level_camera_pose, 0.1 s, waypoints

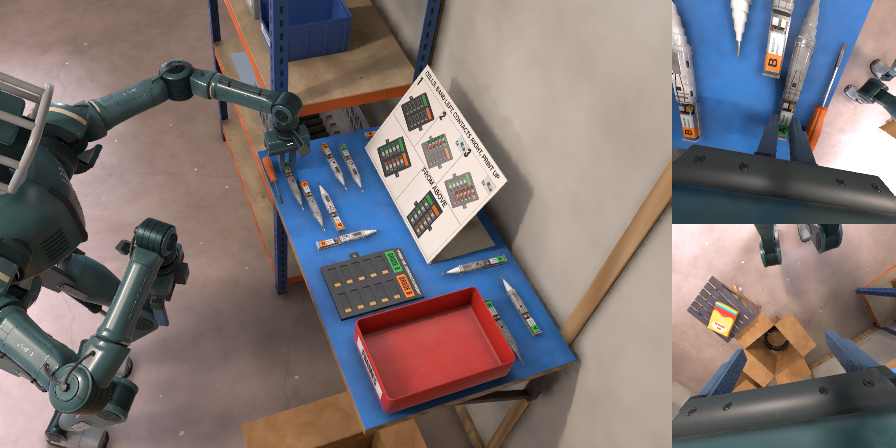R -276 1239 762, 0 100 0, 12 0 99, 110. L -54 1353 1255, 0 100 0, -94 0 -34, 16. Base. Camera 1378, 5 79 62, 100 -6 0
R431810440500600500512500599110 L486838564500600500406500466016 B500500500

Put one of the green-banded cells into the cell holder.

L487836564499600500406499465009
